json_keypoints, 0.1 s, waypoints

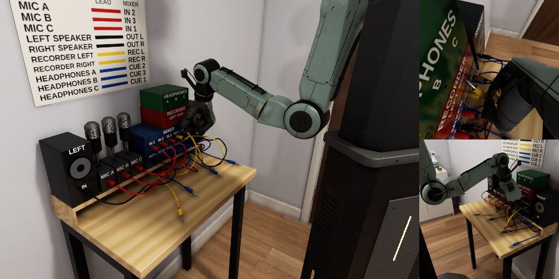R 471 290 164, 7 59 -81, 46 -74 -50, 0, tips 22 45 129, 25 63 131, 8 54 76, -14 52 67. Base. Camera -464 469 539, 88 -25 -39, -27 -96 2
{"arm": {"points": [462.1, 219.5, 260.1, 466.1, 297.6, 168.5, 475.2, 282.8, 158.5], "thumb": [22.1, 44.9, 129.1], "index": [25.0, 63.5, 131.2], "middle": [8.3, 54.4, 75.9], "ring": [-13.6, 51.8, 67.5]}, "base": [0.0, 0.0, 0.000]}

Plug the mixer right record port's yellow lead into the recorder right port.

{"arm": {"points": [464.5, 219.6, 261.8, 469.0, 297.7, 170.3, 478.1, 282.9, 160.3], "thumb": [23.1, 50.7, 126.2], "index": [26.0, 58.2, 128.4], "middle": [8.3, 54.0, 76.2], "ring": [-13.6, 51.8, 67.4]}, "base": [-0.1, 0.0, 0.000]}
